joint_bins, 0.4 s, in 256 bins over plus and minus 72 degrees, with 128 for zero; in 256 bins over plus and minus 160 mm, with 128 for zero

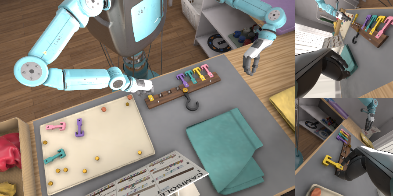R joints 34 81 -73 133 40 -27 17, 303 -239 52, 1 4 -100, 64 77 3, 11, tips 15 28 125, 15 65 125, 7 43 74. L joints 65 15 -38 50 86 -74 -106, 634 97 147, 44 -25 -86, 34 94 -10, 10, tips 15 -34 124, 21 -59 125, 4 -59 125. Torso joints 319. Base. Camera 651 -587 880, -34 35 -87, 77 63 -5

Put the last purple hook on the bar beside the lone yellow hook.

116 136 137 136 90 118 184 30 128 128 128 128 128 128 128 128 128 128 128 128 128 128 128 128 28 128 128 128 128 128 128 128 128 128 128 128 128 128
